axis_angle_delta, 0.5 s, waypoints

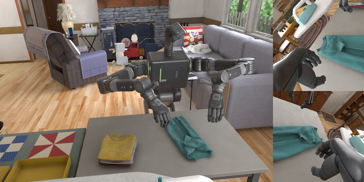R 575 -149 925, 1 1 -100, 68 73 1, 36, tips 15 21 124, 21 72 125, 4 72 125, -13 73 122, -28 75 109. L 564 125 921, 1 0 -100, -89 46 -1, 36, tips 15 -21 125, 21 -72 125, 4 -72 125, -13 -73 122, -28 -75 109. Base. Camera 1495 -334 1547, -90 6 -42, 8 100 -4

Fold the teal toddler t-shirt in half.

right position: -16.7 4.8 -3.8; rotation: 0.58 -0.49 -0.65 5.8; gripper: 3.6; thumb: 0.0 0.0 0.0; index: 0.0 0.0 0.0; middle: 0.0 0.0 0.0; ring: 0.0 0.0 0.0; little: 0.0 0.0 0.0
left position: -17.8 -9.3 -3.4; rotation: -0.46 -0.81 0.36 4.8; thumb: 0.0 0.0 -0.1; index: 0.0 0.0 0.0; middle: 0.0 0.0 0.0; ring: 0.0 0.0 0.0; little: 0.0 0.0 0.0
